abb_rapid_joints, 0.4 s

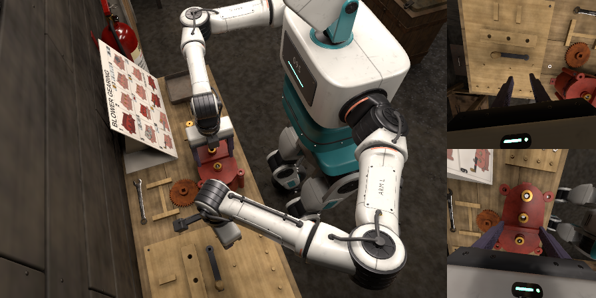R joints 91 8 -93 93 -90 87 -7, 407 30 935, 0 0 -100, -100 -2 0, 96. L joints 111 57 -113 105 100 -82 61, 451 295 969, 0 0 -100, 28 -96 0, 44. Torso joints 383. Base. Camera 459 559 1824, -8 -52 -85, -96 27 -7
T_ROB_R: MoveAbsJ [90.6,8.3,-93.1,93.2,-89.5,86.9,-6.5], vmax, fine, tool0;
T_ROB_R: g_MoveTo 95.7;
T_ROB_L: MoveAbsJ [111.0,56.8,-113.3,104.7,99.7,-82.0,61.0], vmax, fine, tool0;
T_ROB_L: g_MoveTo 44.4;
Set_torso [383.2];
Set_base [0.0,0.0,0.0];

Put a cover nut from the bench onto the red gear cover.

T_ROB_R: MoveAbsJ [90.1,8.3,-93.6,93.3,-90.2,86.5,-6.3], vmax, fine, tool0;
T_ROB_R: g_MoveTo 85.7;
T_ROB_L: MoveAbsJ [111.1,56.9,-113.3,104.9,99.6,-82.0,61.1], vmax, fine, tool0;
